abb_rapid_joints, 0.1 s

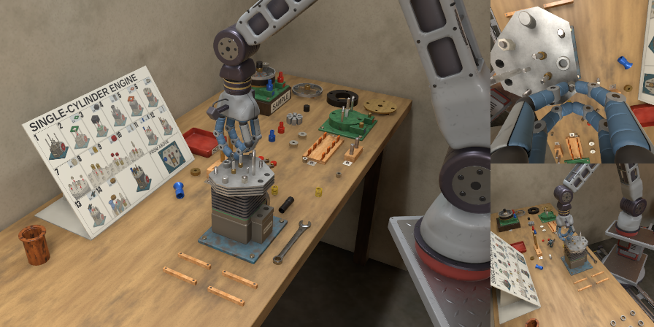R joints 30 21 111 0 48 11, 716 -252 186, 0 0 -100, 75 -66 0, 6, tips 18 -11 144, 18 11 144, -18 5 143, -18 -5 143. Torso joints 399. Base. Camera 752 756 761, -4 -85 -52, -100 5 0
MoveAbsJ [30.4,21.4,110.5,0.0,48.0,11.3], vmax, fine, tool0;
g_MoveTo 6.2;
Set_thumb [17.7,-11.5,143.8];
Set_index [18.4,10.7,144.2];
Set_middle [-18.4,4.7,143.1];
Set_ring [-18.4,-4.5,142.9];
Set_torso [398.9];
Set_base [0.0,0.0,0.0];

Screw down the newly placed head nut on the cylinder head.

MoveAbsJ [30.3,21.8,109.9,-0.1,48.3,0.6], vmax, fine, tool0;
g_MoveTo 0.0;
Set_thumb [17.5,-12.2,143.7];
Set_index [18.4,10.6,145.1];
Set_middle [-18.4,4.2,142.7];
Set_ring [-18.4,-4.6,142.9];
